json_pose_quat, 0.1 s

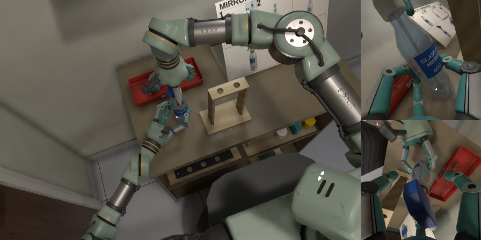R 504 122 199, 0 0 -100, 100 -7 0, 107, tips 0 -60 147, 53 31 146, -54 31 147. L 514 135 86, 68 -74 0, -74 -68 0, 39, tips 0 49 146, 7 -16 139, -8 -16 139. Base. Camera 83 176 883, 42 -5 -90, -32 -94 -10
{"right": {"position": [0.504, 0.122, 0.199], "rotation": [0.001, -0.731, -0.683, 0.002], "gripper": 0.107, "thumb": [0.000, -0.060, 0.147], "index": [0.053, 0.031, 0.146], "middle": [-0.054, 0.031, 0.147]}, "left": {"position": [0.514, 0.135, 0.086], "rotation": [0.285, 0.648, -0.284, 0.647], "gripper": 0.039, "thumb": [0.000, 0.049, 0.146], "index": [0.007, -0.016, 0.139], "middle": [-0.008, -0.016, 0.139]}, "base": [0.000, 0.000, 0.000]}

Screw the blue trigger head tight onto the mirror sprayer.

{"right": {"rotation": [0.001, -0.733, -0.681, 0.002], "gripper": 0.100, "thumb": [0.000, -0.061, 0.146], "index": [0.048, 0.028, 0.146], "middle": [-0.049, 0.029, 0.147]}, "left": {"position": [0.514, 0.135, 0.085], "rotation": [0.285, 0.649, -0.283, 0.647], "gripper": 0.024, "thumb": [0.000, 0.010, 0.134], "index": [-0.005, 0.003, 0.128], "middle": [0.004, 0.002, 0.128]}}
